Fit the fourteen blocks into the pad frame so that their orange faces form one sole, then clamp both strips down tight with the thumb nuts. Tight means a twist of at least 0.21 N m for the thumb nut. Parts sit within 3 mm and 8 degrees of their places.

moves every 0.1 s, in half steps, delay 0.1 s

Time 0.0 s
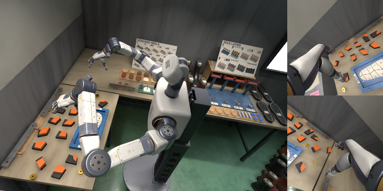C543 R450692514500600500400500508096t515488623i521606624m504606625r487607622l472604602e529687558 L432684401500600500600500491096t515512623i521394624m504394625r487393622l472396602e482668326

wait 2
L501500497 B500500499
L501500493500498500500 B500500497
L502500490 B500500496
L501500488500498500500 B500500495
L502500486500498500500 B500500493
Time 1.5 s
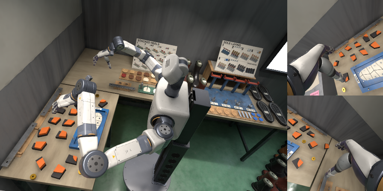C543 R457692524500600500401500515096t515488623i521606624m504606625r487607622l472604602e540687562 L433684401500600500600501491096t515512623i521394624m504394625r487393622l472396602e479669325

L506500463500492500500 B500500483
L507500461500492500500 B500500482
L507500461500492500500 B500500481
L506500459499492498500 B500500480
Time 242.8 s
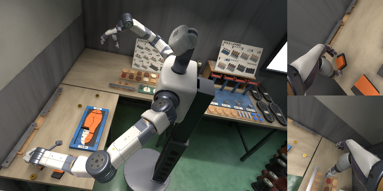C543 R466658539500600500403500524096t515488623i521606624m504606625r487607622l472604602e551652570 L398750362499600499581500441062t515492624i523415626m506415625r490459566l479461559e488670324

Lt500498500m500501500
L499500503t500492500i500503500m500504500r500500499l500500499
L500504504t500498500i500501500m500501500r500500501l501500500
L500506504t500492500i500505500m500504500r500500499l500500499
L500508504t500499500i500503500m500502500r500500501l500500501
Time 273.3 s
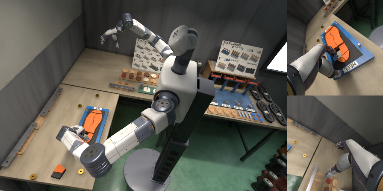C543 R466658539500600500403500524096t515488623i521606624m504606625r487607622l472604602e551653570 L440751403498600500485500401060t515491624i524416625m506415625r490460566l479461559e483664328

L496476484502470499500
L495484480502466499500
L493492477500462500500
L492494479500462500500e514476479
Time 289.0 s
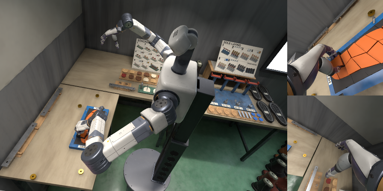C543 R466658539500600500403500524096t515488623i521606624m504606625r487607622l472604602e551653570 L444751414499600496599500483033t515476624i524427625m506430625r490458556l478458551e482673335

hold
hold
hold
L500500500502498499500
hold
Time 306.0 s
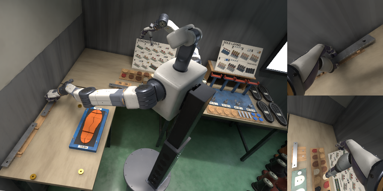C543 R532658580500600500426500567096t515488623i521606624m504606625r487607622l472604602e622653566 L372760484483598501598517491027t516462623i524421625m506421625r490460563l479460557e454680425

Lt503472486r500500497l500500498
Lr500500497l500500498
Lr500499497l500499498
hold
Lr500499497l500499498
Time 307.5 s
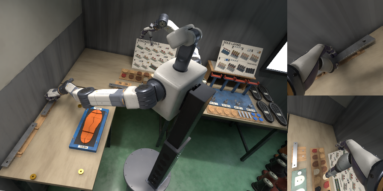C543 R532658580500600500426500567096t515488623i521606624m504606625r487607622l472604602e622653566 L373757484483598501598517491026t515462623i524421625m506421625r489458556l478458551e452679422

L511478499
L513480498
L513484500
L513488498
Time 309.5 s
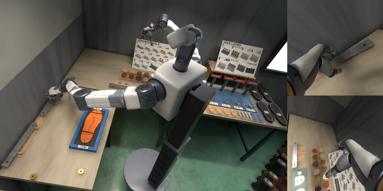C543 R532658580500600500426500567096t515488623i521606624m504606625r487607622l472604602e622653566 L376752484484599502598516490057t515489625i524417626m506417626r490459566l479461560e450676416

L491506500498504496500
L491508500499504498500
L492508502
L493510499501502497500
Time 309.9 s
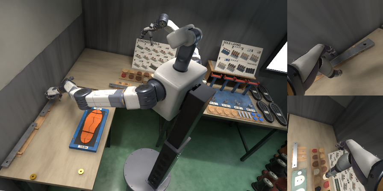C543 R532658580500600500426500567096t515488623i521606624m504606625r487607622l472604602e622653566 L374754484486599501598514487060t515491624i524416626m506416626r490459566l479461560e451677418

L494510501
L496512500499502498500
L496512502
L497512499
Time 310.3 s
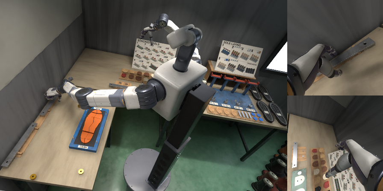C543 R532658580500600500426500567096t515488623i521606624m504606625r487607622l472604602e622653566 L373756484487599502598513486060t515491624i524416626m506416626r490459566l479461560e452678421

L499512498
L499512498
L498510501
L498510501
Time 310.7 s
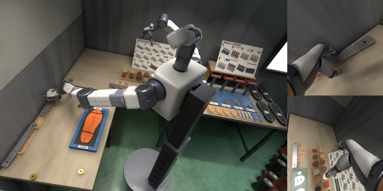C543 R532658580500600500426500567096t515488623i521606624m504606625r487607622l472604602e622653566 L373759484487599502598513485060t515491624i524416626m506416626r490459566l479461560e453679423

L500510500
L500508500
L500506500
hold
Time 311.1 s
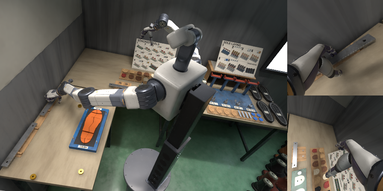C543 R532658580500600500426500567096t515488623i521606624m504606625r487607622l472604602e622653566 L372760484487599501598513486060t515491624i524416626m506416626r490459566l479461560e454680424

hold
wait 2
Lt500494500i500504500m500505500
L500502500
Lt500495500m500505500
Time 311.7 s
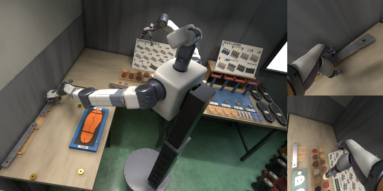C543 R532658580500600500426500567096t515488623i521606624m504606625r487607622l472604602e622653566 L372761484487599502598513486053t515487624i524419626m506419626r490459566l479461560e454680424

Lt500496500i500505500m500499500
Lt500496500
Lt500496500i500501500
Lt500496500
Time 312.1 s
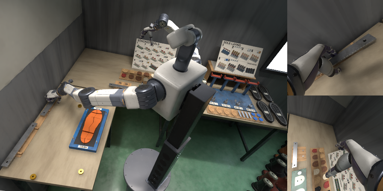C543 R532658580500600500426500567096t515488623i521606624m504606625r487607622l472604602e622653566 L372761484487599502598513486047t515482625i524422626m506418626r490459566l479461560e454681424

Lt500496500
Lt500496500
Lt500496500
Lt500496500
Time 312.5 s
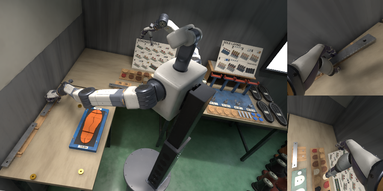C543 R532658580500600500426500567096t515488623i521606624m504606625r487607622l472604602e622653566 L372761484487599502598513486043t515477625i524421626m506418626r490459566l479461560e454681424

Lt500496500
Lt500496500
Lt500496500
Lt500497500
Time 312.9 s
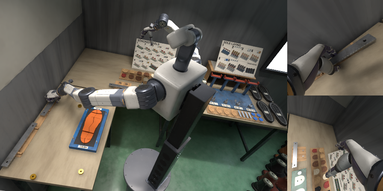C543 R532658580500600500426500567096t515488623i521606624m504606625r487607622l472604602e622653566 L372761484487599502598513486038t515472625i524421626m506418626r490459566l479461560e454681424

Lt500496500
hold
Lt500497500
Lt500497500
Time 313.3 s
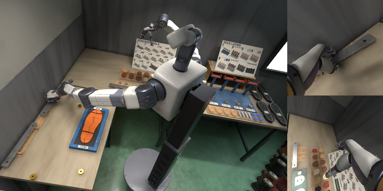C543 R532658580500600500426500567096t515488623i521606624m504606625r487607622l472604602e622653566 L372761484487599502598513486033t516467625i524421626m506418626r490459566l479461560e454681424

Lt499497500
Lt499497500
Lt500495498i500504499m500504499
Lt502481492i499512498m500511497r500500498l500500498
Lt504469485i498519496m499517495r500500497
Lt505466482i498521495m499517495l501500497
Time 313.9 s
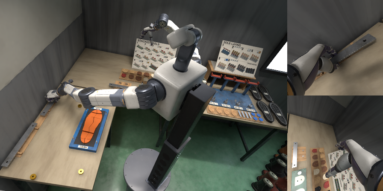C543 R532658580500600500426500567096t515488623i521606624m504606625r487607622l472604602e622653566 L372761484487599501598513486027t515464623i524422625m506422625r490459565l479461558e454681424

Lr499500497
Lt502483491i499512497m500509498r499500497l501499497
Lt500491496i499512497m500506499r500500497
Lt500490496i499513497m500506499r500499497l500500498
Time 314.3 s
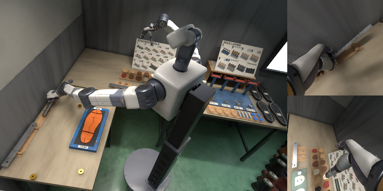C543 R532658580500600500426500567096t515488623i521606624m504606625r487607622l472604602e622653566 L372761484487599501598513486000t518442615i523435623m506436621r490459561l479460555e454681424

Lt501487493i499514496m500506498r500499497l500500498
Lt502485492l500500498
Lt502484491i498514495m500505498r500499498l500499498
Li498515495r500499498
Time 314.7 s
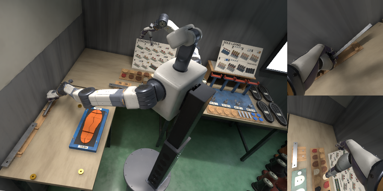C543 R532658580500600500426500567096t515488623i521606624m504606625r487607622l472604602e622653566 L372761484487599501598513486000t517442616i523437623m506439621r490458558l479460552e454681424

Lm500506498l500499499
L500498500i498516495l500499499
Lt501484491
hold
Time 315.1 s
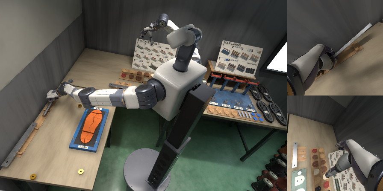C543 R532658580500600500426500567096t515488623i521606624m504606625r487607622l472604602e622653566 L372761484487599501598513486000t517442617i523437624m506440622r490457556l478459551e454681424

Lt502483490i498517494m500506498
Lm500508497
L500498500i500492500m498488504
Li499493499m498488503
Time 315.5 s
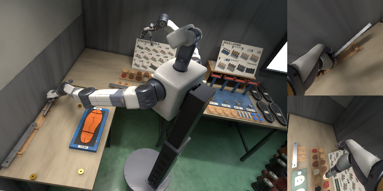C543 R532658580500600500426500567096t515488623i521606624m504606625r487607622l472604602e622653566 L372761484487599501598513486000t517442618i523437624m506440622r490457556l478459551e454681424

Li497493498m499488502
Lt500491494i497493498m499489500
Li499492498m500491500
Lt500495497i503489499
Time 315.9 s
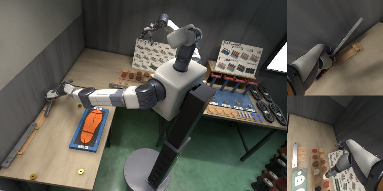C543 R532658580500600500426500567096t515488623i521606624m504606625r487607622l472604602e622653566 L372761484487599501598513485000t518433613i521423622m504423625r490457555l478458551e454680424

Li504493501
hold
hold
hold
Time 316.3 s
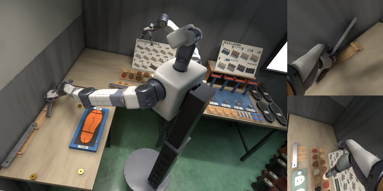C543 R532659580500600500426500567096t515488623i521606624m504606625r487607622l472604602e622653566 L372761484487599501598513485000t518432612i524415623m504420625r490457556l478458551e454680424

Lt496520509i499504501
Lt496523509
Lt497525508
Lt497526505i500504500
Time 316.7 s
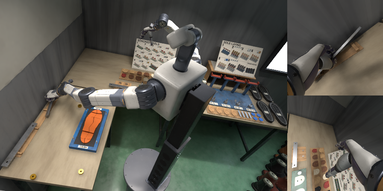C543 R532658580500600500426500567096t515488623i521606624m504606625r487607622l472604602e622653566 L372761484487599501598513486018t515451621i524418624m504420625r490457556l478458551e454680424

Lt496530503i500502499
Lt495531501i501500500
Lt496524499i500499500
Lt499504499i499499501
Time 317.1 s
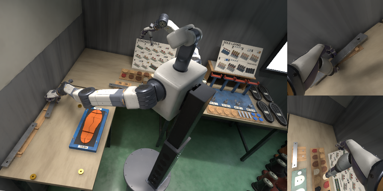C543 R532658580500600500426500567096t515488623i521606624m504606625r487607622l472604602e622653566 L372761484487599502598513486048t511482625i524420623m504420625r490457556l478458551e454680424

Lt500494499i498500501
Li498501501
Lt500497500
hold
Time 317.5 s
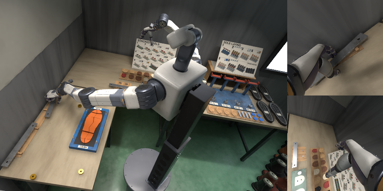C543 R532658580500600500426500567096t515488623i521606624m504606625r487607622l472604602e622653566 L372761484487599502598513486050t509485624i522420625m504420625r490457556l478458551e454680424

hold
hold
hold
Lt500501500
L500502500
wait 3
L500498500500498500500t506496500i502501500m502501500r500503510l501502509
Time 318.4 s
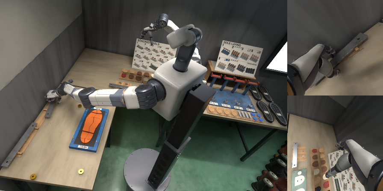C543 R532658580500600500426500567096t515488623i521606624m504606625r487607622l472604602e622653566 L372761484487599502598513486051t509486624i522420625m504420625r490457556l478458551e454681425

L499498498501494497500t506484499i501507500m502507499r500502508l501502507
L496496497500488496500t504493500i501503500m501503500r500501507l500501506
L496496496499482494500t501504501i501500501m500500501r500500502
L496496497499480494500m500498501r500500502
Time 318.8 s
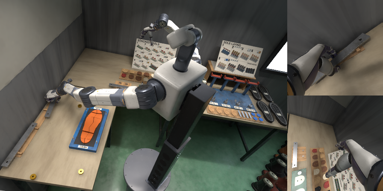C543 R532658579500600500426500567096t515488623i521606624m504606625r487607622l472604602e622653566 L372760483489599501599511491038t515476624i523424625m506424625r490460565l479461558e454680426

L496498497499480494500i500499500l500500501
L496498497500484496500
L498498496500488496500
hold
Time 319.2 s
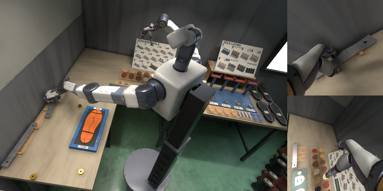C543 R532659580500600500426500567096t515488623i521606624m504606625r487607622l472604602e622653566 L371760483494600500600506505047t515484625i523422625m506422626r490459566l478461560e458680435

hold
hold
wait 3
L500502500500498500500t500494500i500505500m500505500
hold
